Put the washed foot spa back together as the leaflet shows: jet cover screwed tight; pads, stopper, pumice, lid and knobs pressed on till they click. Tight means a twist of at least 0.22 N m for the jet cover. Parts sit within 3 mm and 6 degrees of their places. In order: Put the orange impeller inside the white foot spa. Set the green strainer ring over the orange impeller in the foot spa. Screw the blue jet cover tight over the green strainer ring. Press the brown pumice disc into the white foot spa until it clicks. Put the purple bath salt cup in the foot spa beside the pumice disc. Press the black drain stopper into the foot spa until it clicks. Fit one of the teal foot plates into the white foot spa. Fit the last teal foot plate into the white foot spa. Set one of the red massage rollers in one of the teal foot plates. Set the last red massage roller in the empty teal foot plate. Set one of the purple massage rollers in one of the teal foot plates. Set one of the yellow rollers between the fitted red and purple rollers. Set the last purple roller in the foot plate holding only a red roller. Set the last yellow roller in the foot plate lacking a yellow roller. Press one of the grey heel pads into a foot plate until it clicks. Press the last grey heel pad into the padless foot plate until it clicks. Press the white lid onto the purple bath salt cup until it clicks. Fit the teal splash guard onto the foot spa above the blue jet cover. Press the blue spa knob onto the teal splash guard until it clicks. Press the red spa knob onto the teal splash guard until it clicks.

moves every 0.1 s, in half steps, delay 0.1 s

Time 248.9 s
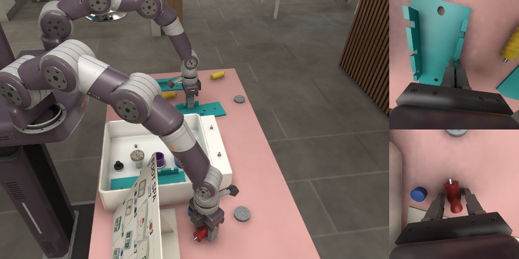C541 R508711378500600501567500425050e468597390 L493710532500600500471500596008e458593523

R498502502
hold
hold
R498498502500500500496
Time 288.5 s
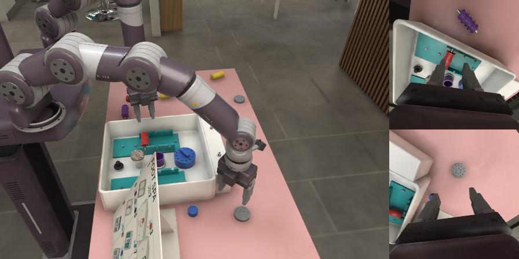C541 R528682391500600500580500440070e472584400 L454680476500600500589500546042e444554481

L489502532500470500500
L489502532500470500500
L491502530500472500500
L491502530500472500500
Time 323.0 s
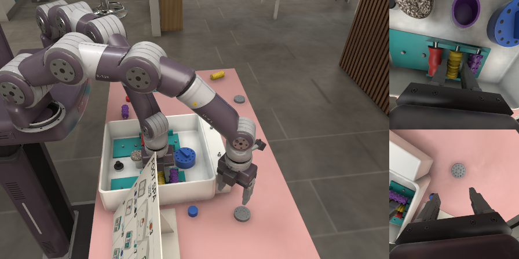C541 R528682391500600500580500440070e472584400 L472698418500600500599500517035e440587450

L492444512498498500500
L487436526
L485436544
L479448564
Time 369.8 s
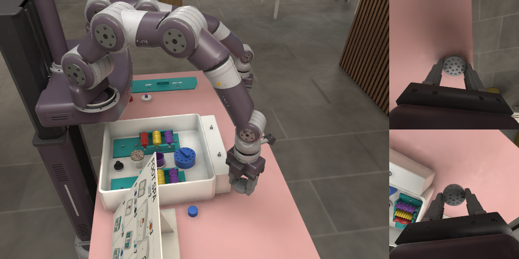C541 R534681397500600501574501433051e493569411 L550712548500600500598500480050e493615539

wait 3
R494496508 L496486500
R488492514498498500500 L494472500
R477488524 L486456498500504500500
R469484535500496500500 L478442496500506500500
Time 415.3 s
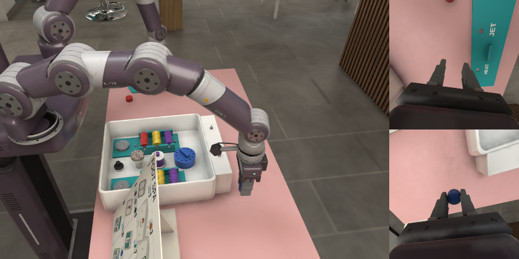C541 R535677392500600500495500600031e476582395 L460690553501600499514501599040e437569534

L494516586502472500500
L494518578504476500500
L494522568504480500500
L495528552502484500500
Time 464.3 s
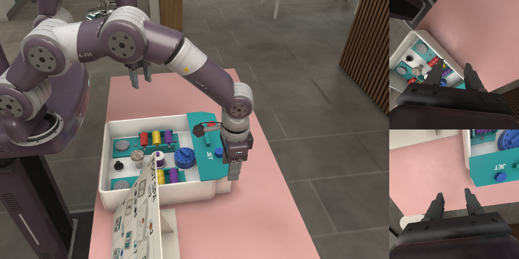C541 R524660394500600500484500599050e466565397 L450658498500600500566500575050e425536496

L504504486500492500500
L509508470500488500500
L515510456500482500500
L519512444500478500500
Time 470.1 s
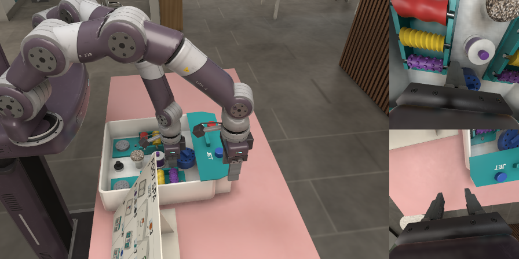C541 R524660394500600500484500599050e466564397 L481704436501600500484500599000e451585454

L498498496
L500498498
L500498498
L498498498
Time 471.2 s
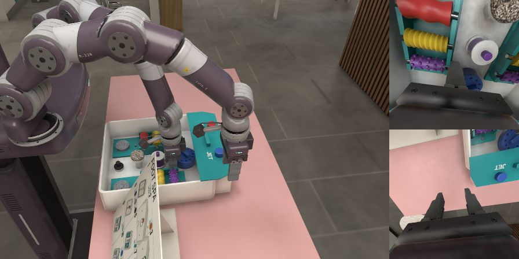C541 R524660394500600500484500599050e466564397 L481703435501600500484500599000e451585453

L496486504498500500500
L496478506
L496466508
L496456508
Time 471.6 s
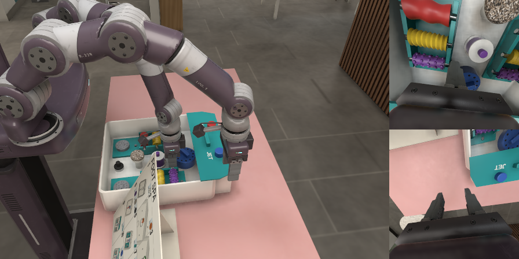C541 R524660394500600500484500599050e466564397 L480699435501600499484501599000e450581454

L496444510
L492436514
L484430520
L477428524500502500500
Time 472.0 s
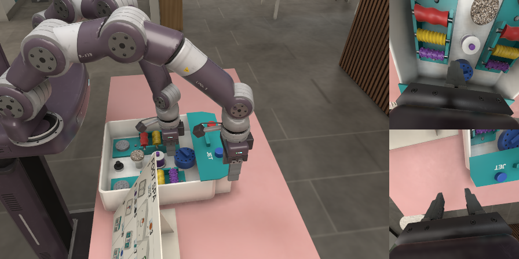C541 R524660394500600500484499599050e466564397 L479685438501600499484502599000e446568458

L475430527500506502500
L475436535500508502500
L477452547500514500500
L475468555500522502540
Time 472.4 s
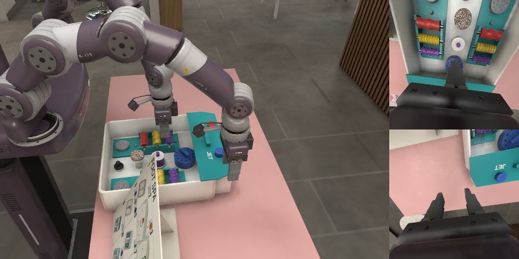C541 R524660394500600500484499599050e466565397 L474672446501600498491502600000e441555465

L473476561502526502540
L468480567502528500540
Re502504500 L469484565502528500520e493470536
L467486565502528502500
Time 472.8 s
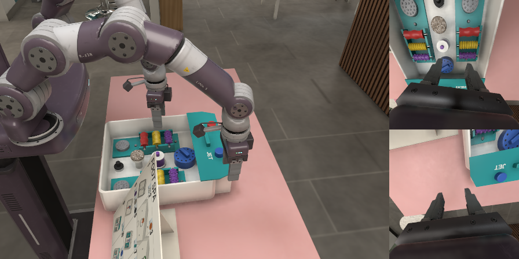C541 R524660394500600500484499599050e466565397 L469667458501600498509502600061e438549471

L469488563502528502500
L471486561500528500500
L471482559500528500500
L469482559502528500500
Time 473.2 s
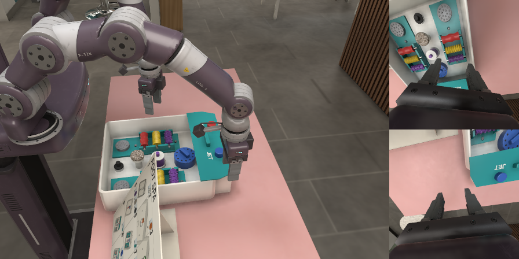C541 R524660394500600500484499599050e466565397 L462664473500600497532503595060e434542481

L467484559502528502500
L467484561502528502500
L467486563502528500500
L465486563502528500500
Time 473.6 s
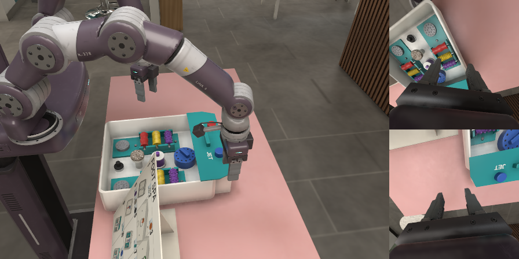C541 R524660394500600500484500599050e466565397 L455660486500600498552502585060e429538490

L467488557502526500500
L473490547502522500500
L481494534502514502500
L490496522502508502500
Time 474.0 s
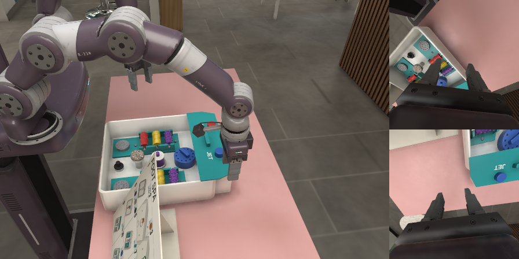C541 R524660394500600500484500599050e466565397 L450658497499600498565502576060e425536496

L494498512
L496500504500502500500
hold
hold
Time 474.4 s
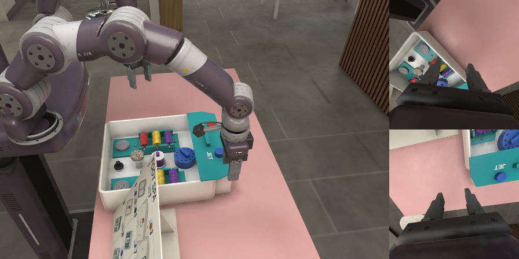C541 R524660394500600500484500599050e466565397 L449658498499600498567502575060e425536497

hold
hold
L500498500
hold
hold
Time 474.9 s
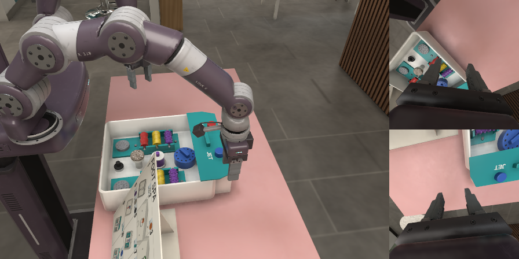C541 R524660394500600500484500599050e466565397 L449658498499600498567502575060e425536497

hold
hold
hold
hold
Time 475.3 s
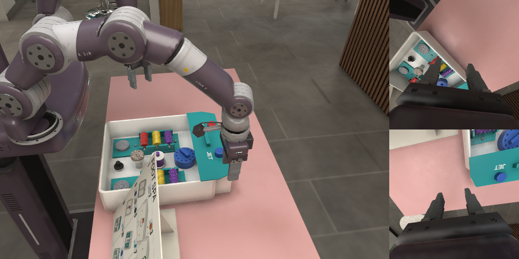C541 R524660394500600500484500599050e466565397 L449658498499600498567502575060e425536497

hold
hold
hold
hold
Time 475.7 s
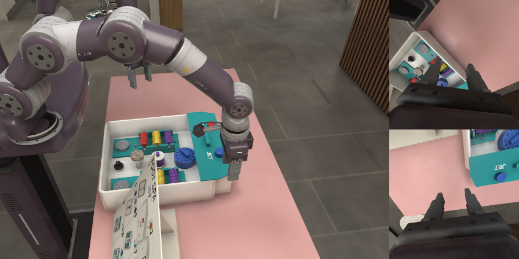C541 R524660394500600500484500599050e466565397 L449658498499600498567502575060e425536497

done
